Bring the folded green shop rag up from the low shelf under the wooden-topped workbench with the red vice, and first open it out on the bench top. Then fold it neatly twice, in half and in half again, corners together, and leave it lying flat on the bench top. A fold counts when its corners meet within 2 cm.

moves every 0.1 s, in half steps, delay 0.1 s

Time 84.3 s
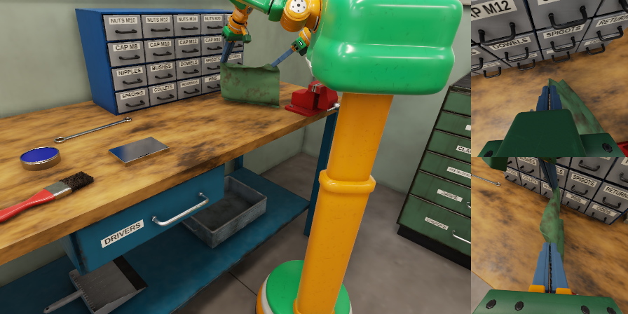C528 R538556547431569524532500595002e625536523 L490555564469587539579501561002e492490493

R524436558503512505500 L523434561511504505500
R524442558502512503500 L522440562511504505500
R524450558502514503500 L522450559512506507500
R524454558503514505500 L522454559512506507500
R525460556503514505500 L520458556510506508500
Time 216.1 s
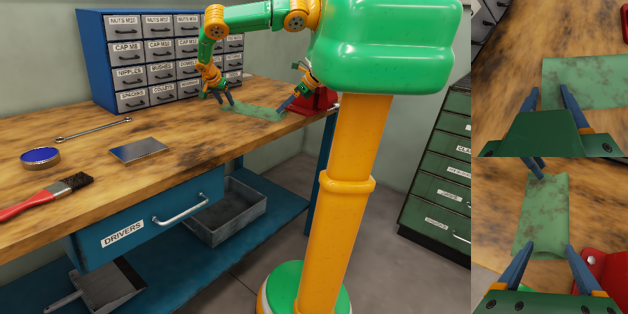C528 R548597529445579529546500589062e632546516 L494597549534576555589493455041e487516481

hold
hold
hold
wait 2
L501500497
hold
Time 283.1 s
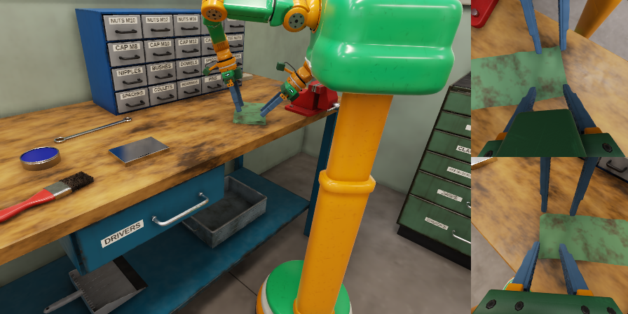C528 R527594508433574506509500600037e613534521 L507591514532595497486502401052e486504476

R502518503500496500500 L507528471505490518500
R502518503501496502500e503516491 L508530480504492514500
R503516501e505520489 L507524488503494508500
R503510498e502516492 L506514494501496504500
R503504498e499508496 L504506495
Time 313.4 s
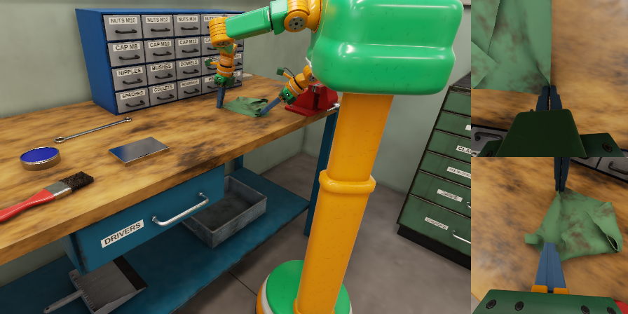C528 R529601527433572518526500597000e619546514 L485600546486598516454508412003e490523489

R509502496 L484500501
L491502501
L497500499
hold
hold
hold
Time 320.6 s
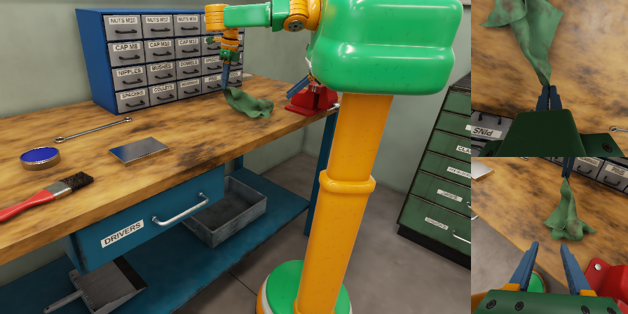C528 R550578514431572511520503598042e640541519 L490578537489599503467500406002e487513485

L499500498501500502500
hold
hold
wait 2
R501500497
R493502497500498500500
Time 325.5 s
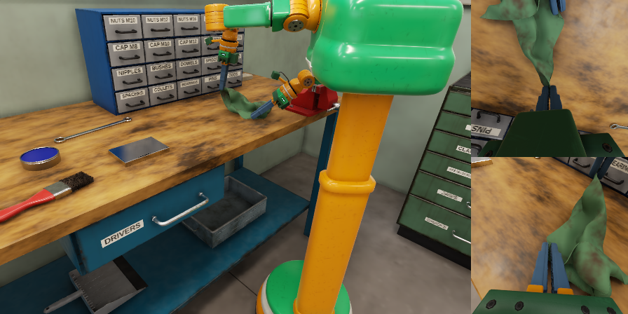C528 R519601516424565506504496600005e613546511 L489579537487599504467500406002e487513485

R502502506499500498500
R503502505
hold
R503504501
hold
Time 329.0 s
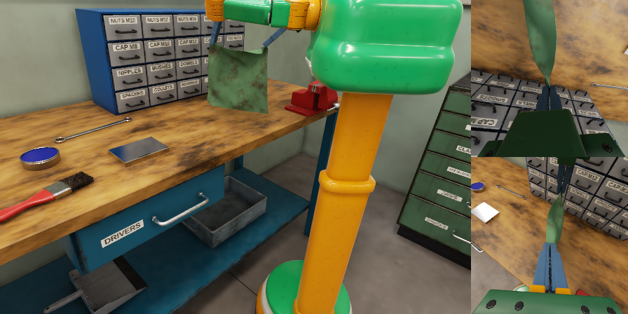C528 R525536518431570518525500597002e610513526 L480538536475596511461500408002e487504486

hold
hold
hold
hold
hold
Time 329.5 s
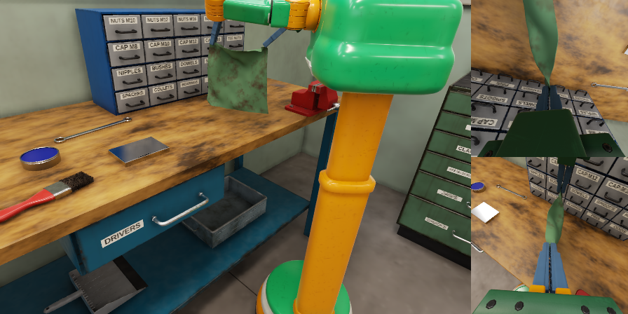C528 R525536518431570518525500597002e610513526 L480538536475596511461500408002e487504486

hold
hold
hold
R503500498
hold
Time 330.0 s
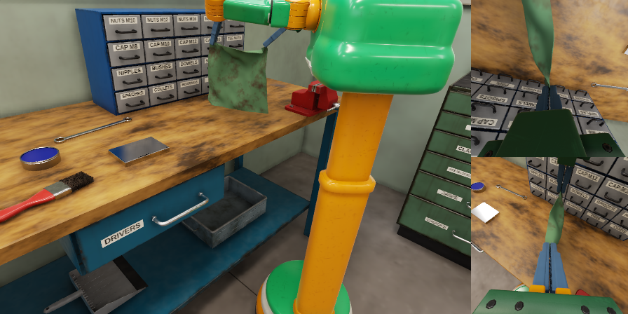C528 R525536518431570518525500597002e610513526 L480538536475596511461500408002e487504486

hold
hold
hold
hold
hold
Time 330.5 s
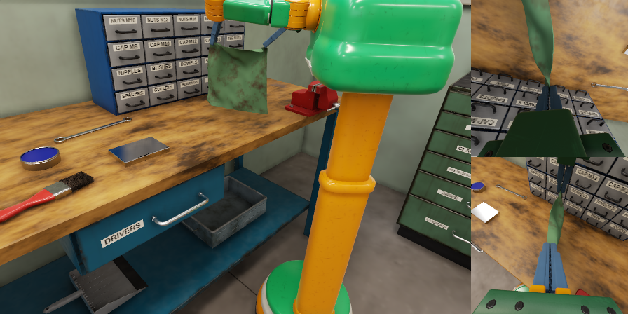C528 R525536518431570518525500597002e610513526 L479538536475596511461500408002e487504486

hold
hold
hold
hold
hold
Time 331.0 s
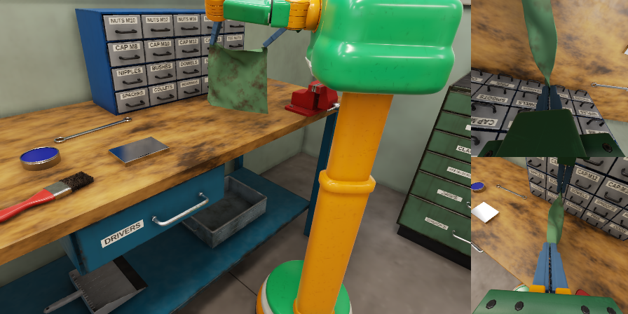C528 R525536518431570518525500597001e610513526 L480538536475596511461500408002e487504486

hold
hold
hold
hold
hold
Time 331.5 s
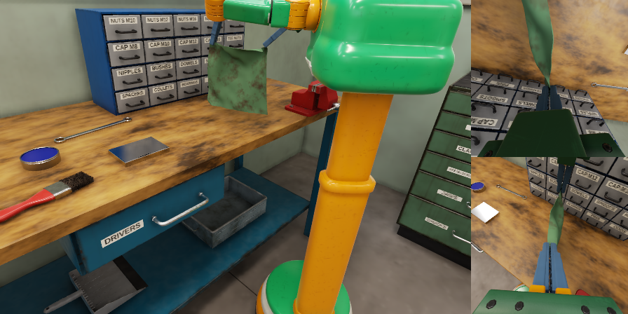C528 R525536518431570518525500597002e610513526 L480538536475596511461500408002e487504486

hold
hold
hold
hold
L501500497
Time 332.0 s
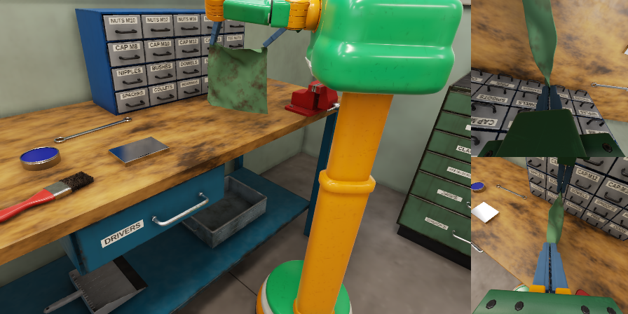C528 R525536518431570518525500597001e610513526 L480538536475596511461500408002e487504486

L497502499
R502496496499500503500 L494504502
R502494496 L493504500500502500500
R503496498501500502500 L494504499
R503498498501500502500 L497502499
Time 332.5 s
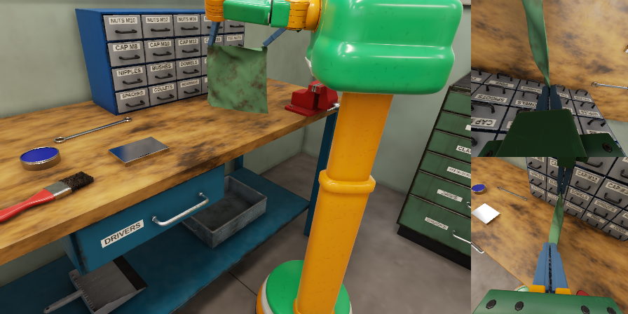C528 R525535518430569518525500597001e610513526 L478539536475596511460500408002e487504485

hold
L502500499
hold
hold
hold
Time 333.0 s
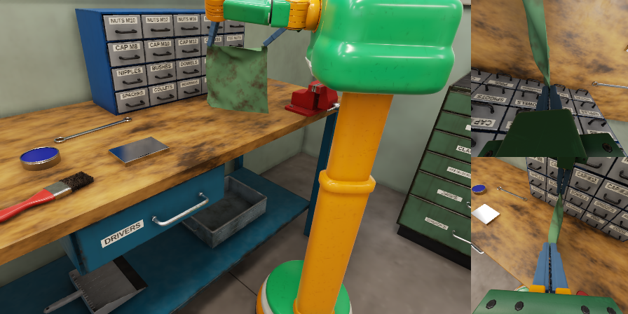C528 R525535518429568518525500597002e611513526 L477539537475596511460500408002e487504485

hold
hold
hold
hold
hold
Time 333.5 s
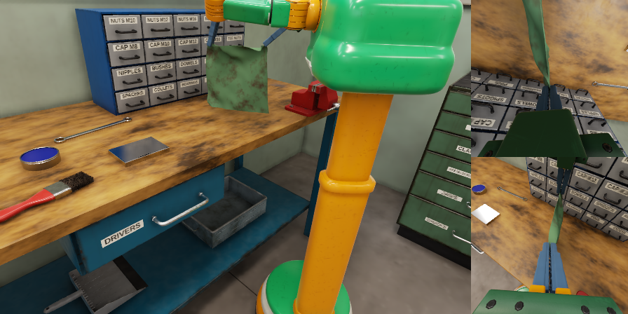C528 R525535518429569518525500597002e611513526 L477539537475596511460500408002e487504485

hold
hold
hold
hold
hold
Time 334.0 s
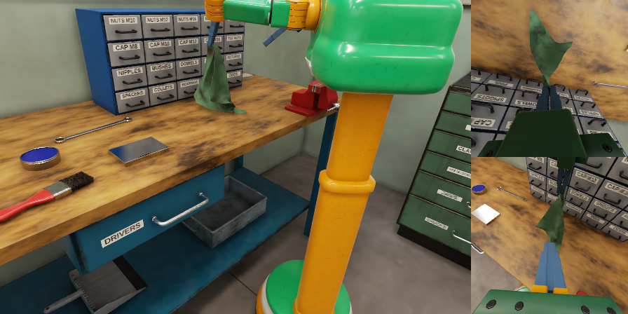C528 R525535518429568518525500597000e611513526 L477539537475596511460500408002e487504485

hold
hold
hold
hold
hold
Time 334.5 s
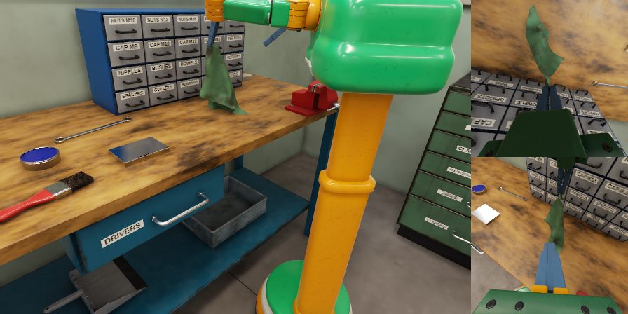C528 R525535518429568518525500597000e611513526 L477539537475596511460500408002e487504485

hold
hold
hold
hold
hold
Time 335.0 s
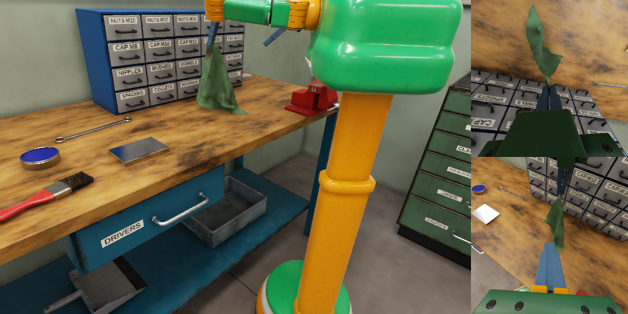C528 R525535518429568518525500597000e611513526 L477539537475596511460500408002e487504485

hold
hold
hold
hold
hold
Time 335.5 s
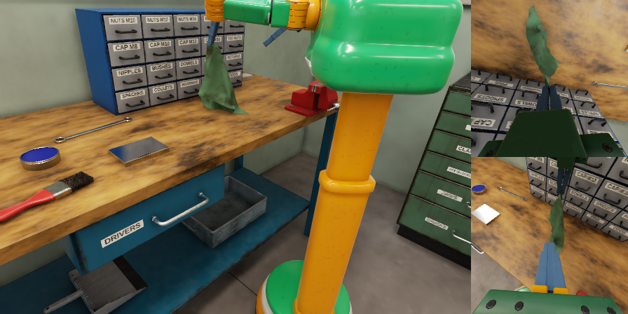C528 R525535518429568518525500597000e611513526 L477539537475596511460500408002e487504485

hold
hold
hold
hold
hold
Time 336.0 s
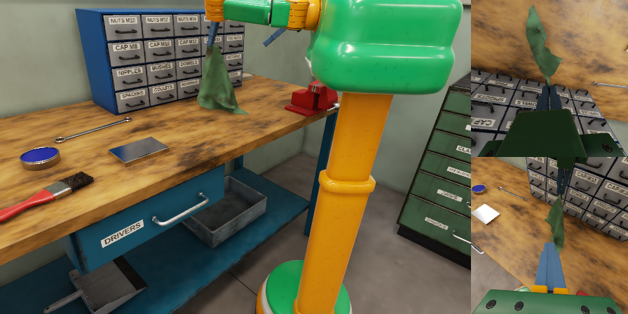C528 R525535518429568518525500597000e611513526 L477539537475596511460500408002e487504485

hold
hold
hold
hold
hold
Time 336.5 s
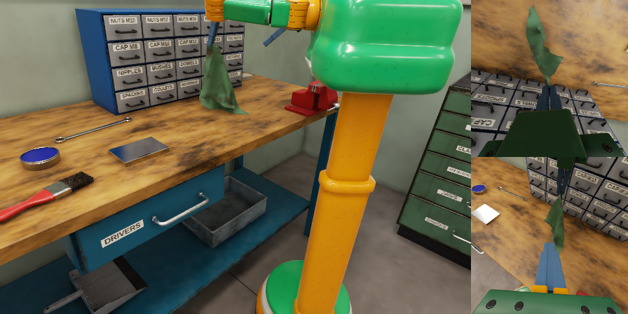C528 R525535518429568518525500597000e611513526 L477539537475596511460500408002e487504485

hold
hold
hold
hold
hold
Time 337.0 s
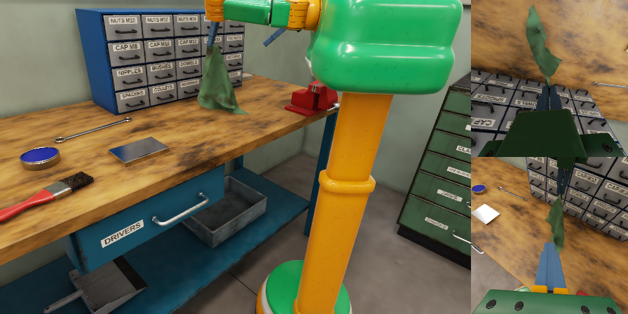C528 R525535518429568518525500597000e611513526 L477539537475596511460500408002e487504485

hold
hold
hold
hold
hold
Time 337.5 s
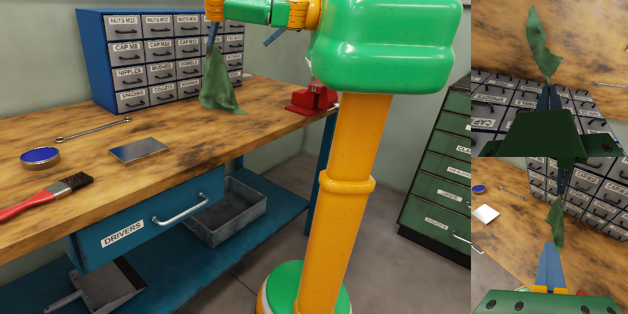C528 R525535518429568518525500597000e611513526 L477539537475596511460500408002e487504485

hold
hold
hold
R505500497500500500520 L503498498
R511506495 L514492500498498497500
R519510492 L528484506498498494500
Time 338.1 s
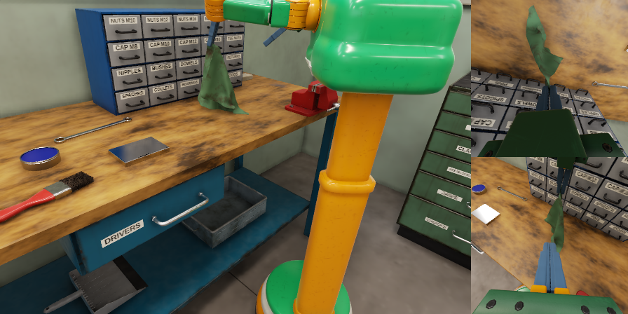C528 R526535518429569518525500597011e611513526 L477539537475596511460500408002e487504485

R526516492 L538478511496498491500e509480525
R532520491502498499500 L544472512495496489500e513456523
R536524489501498497522 L548468511494494487500e514452522
R542532487499498498500 L561462513496490483500e519454526
R548540485499498498500 L578460516493490478500e526454533
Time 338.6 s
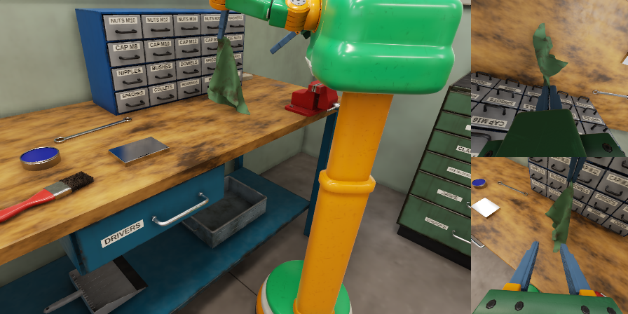C528 R533541516430569518524500597042e616517528 L488532540485599505464500407002e490497492

R552550488 L590464517492490474500e531458540
R549556491498498497500 L599470516493490471500e531462537
R545562492 L603476514493490471500e530466528
R542564491498498497500 L603480514492490469500e530472528
R538562492498498497500 L599486512493490471500
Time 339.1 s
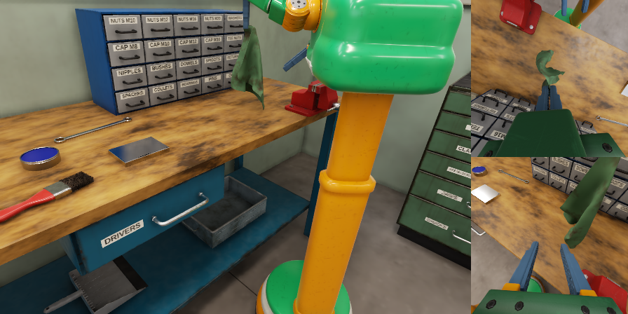C528 R546555513430569516523501597042e629526528 L513524545508600497473500404002e498486501

R530560495497498495500 L592494509495492474500
R521556496 L583504503497494481500
R515552497498498497500 L574512499498494482500
R512546500 L563516494497496485500
R509538499499498498500 L551522486498498489500
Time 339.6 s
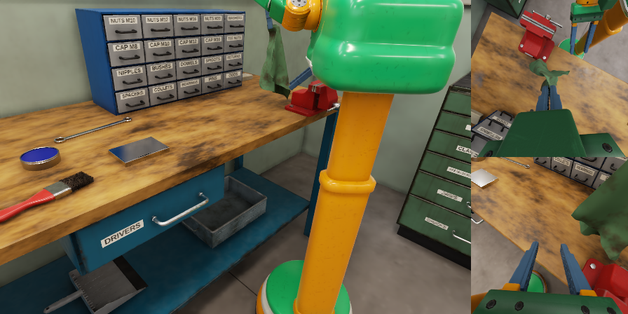C528 R552570512431571512521503598042e639535523 L534524547526596494479500402002e502484506

R506530498 L534530475499498491500
R504522499 L519536466
R501516497 L509538463499500496500
R501512497 L505538463499502496500
R503508498 L502540463
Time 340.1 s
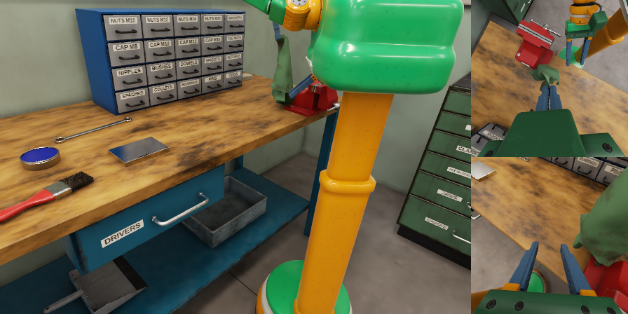C528 R552577512431572512520503598042e642538521 L541532541531595494481500402002e498489503

L500540464
R502500499 L498536468499500498500
L496532469
L496524476
L497516485497500499500
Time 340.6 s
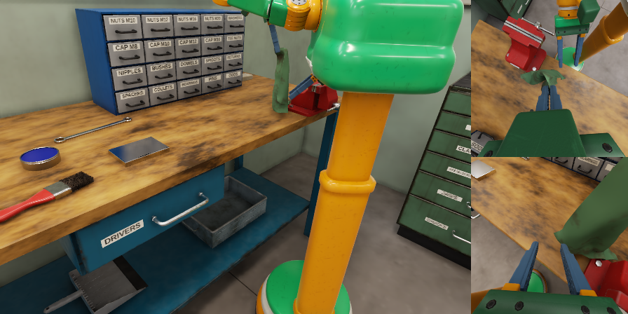C528 R552578513431572511520503598042e642538521 L540542533533594494480501402002e492495496

L500508493
L502502496
hold
hold
hold
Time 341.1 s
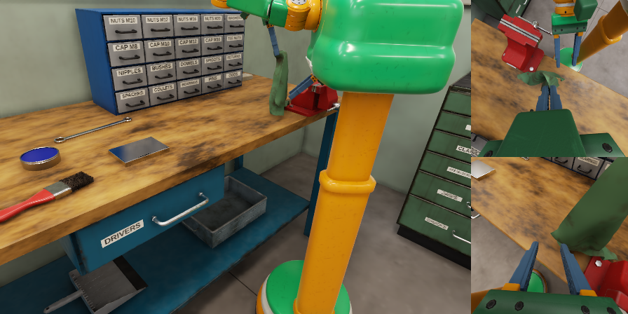C528 R552578513431572512520503598042e642538521 L539544531533594493480499402002e491497495

hold
hold
hold
hold
hold
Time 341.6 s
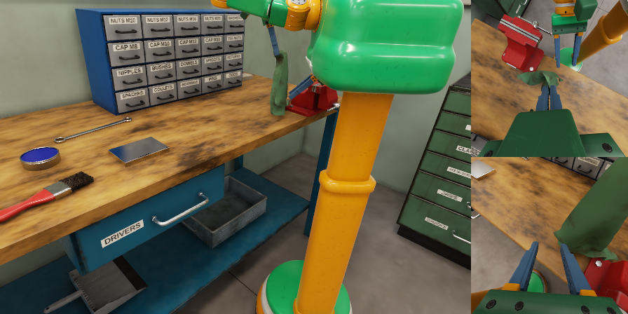C528 R552578513431572512520503598042e642538521 L539544531533594493480500402002e491497495

hold
hold
hold
hold
hold
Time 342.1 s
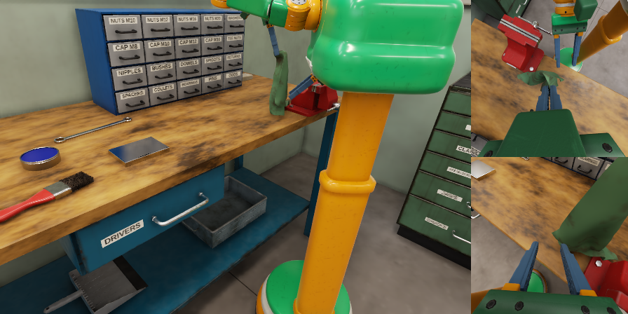C528 R552578513431572512520503598042e642538521 L539544531533594493480500402002e491497495

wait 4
L497506499501500502500
L488512500502502503500
L477520501503502508500
L468530502502504511500
L462536504503504512500
L457538504504504514500
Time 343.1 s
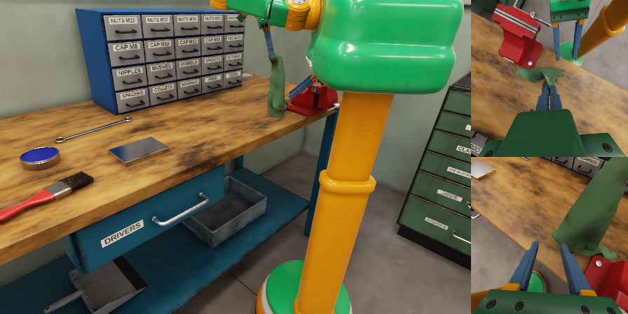C528 R552578513431572512520503598042e642538521 L534548532529595493478500402002e490498494

L454540504504504514500
R503500498 L451544506504506514500
L448546508505506516500
L446546509505506518500
L445546507505506518500
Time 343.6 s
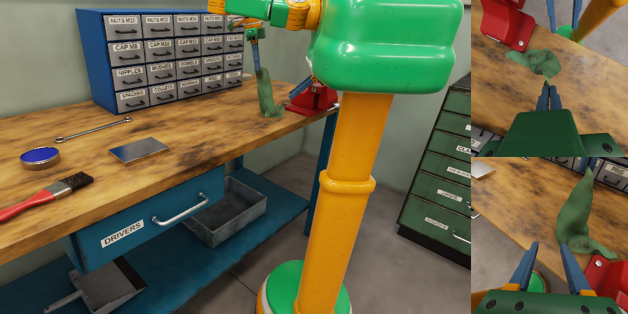C528 R552578513431572512520503598042e642538520 L521560534518598496474500403002e489502491

L448544508507506517500
L448542508507506517500
L448542508508506519500
L449540510508506519500
L453538509507506517500
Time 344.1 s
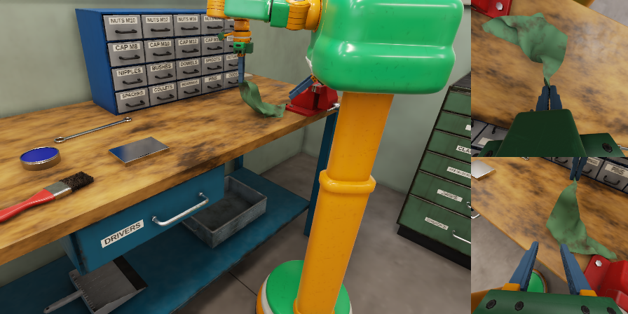C528 R552578513431572512520503598042e642538520 L506573537503600499469500405002e488505490

L456534510507506517500
L461530509507504514500
L464526507507504514500
L468522506506504513500
L477518505504504509500
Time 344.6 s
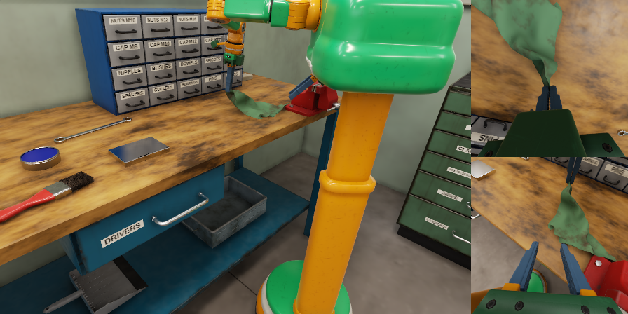C528 R552578513431572512520503598042e642538520 L494582540489599504465500406002e488507490

L485512503503502508500
hold
hold
hold
hold
